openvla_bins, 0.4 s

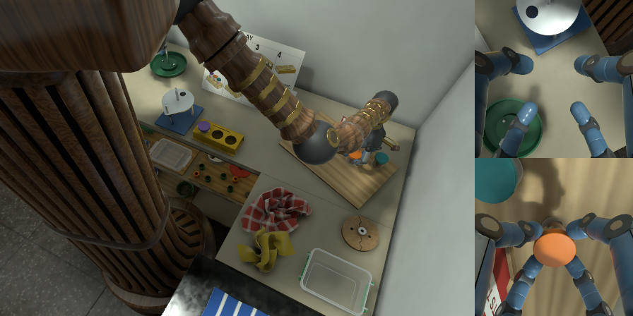R 465 -19 1271, -3 56 83, -100 -3 -2, 47, tips 0 -32 179, 34 0 178, 0 34 179, -33 0 178. L -354 -433 1319, 23 80 55, -20 59 -78, 72, tips 0 46 179, 46 0 179, 0 -45 179, -46 0 178. Base. Camera 1099, 3 -56 -83

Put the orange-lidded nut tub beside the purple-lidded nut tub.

128 120 118 128 128 128 42 128 128 128 128 128 128 128 128 128 128 128 128 128 128 128 128 128 128 94 128 128 128 128 128 128 128 128 128 128 128 128 128 128 128
